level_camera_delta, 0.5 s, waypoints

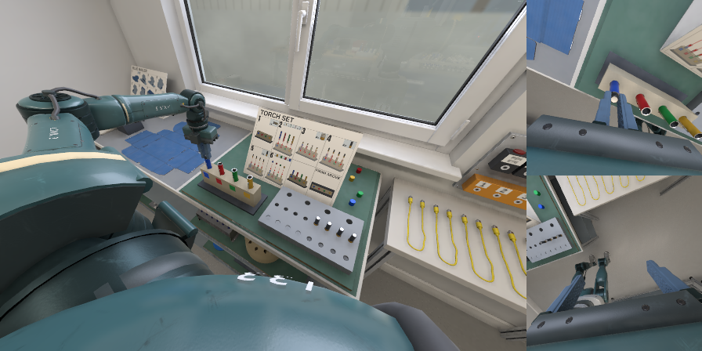R 481 92 -10, 0 100 0, 79 0 -61, 110. L -226 424 554, -2 100 -2, 96 1 -29, 13. Base. Head 38 44. Camera 591, 0 70 72, 100 0 0

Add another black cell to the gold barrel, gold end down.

L500499500500500500515 B500500500 E499500
